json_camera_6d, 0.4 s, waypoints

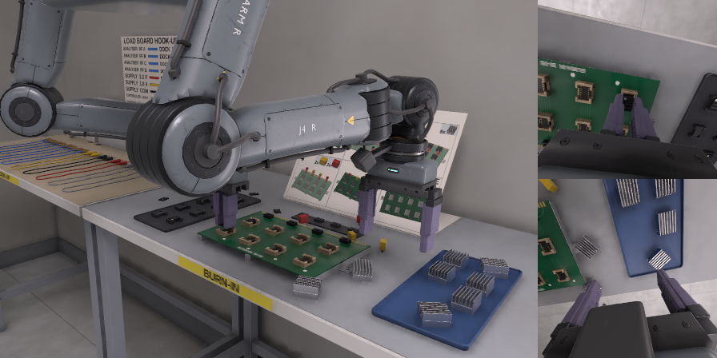R 200 86 753, -1 96 26, 74 19 -65, 94. L -93 89 1025, -1 97 26, -74 -18 65, 16. Base. Camera 403, 1 -96 -26
{"right": {"position": [0.200, 0.086, 0.753], "rotation": [0.677, -0.188, 0.712, 0.736, 0.187, -0.650], "gripper": 0.094}, "left": {"position": [-0.093, 0.089, 1.025], "rotation": [-0.671, 0.186, -0.717, -0.741, -0.184, 0.646], "gripper": 0.016}, "base": [0.000, 0.000, 0.000]}

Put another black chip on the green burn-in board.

{"right": {"position": [0.200, 0.086, 0.753], "rotation": [0.677, -0.188, 0.712, 0.736, 0.187, -0.650], "gripper": 0.094}, "left": {"position": [-0.093, 0.096, 1.027], "rotation": [-0.671, 0.186, -0.717, -0.741, -0.184, 0.646], "gripper": 0.013}, "base": [0.000, 0.000, 0.000]}
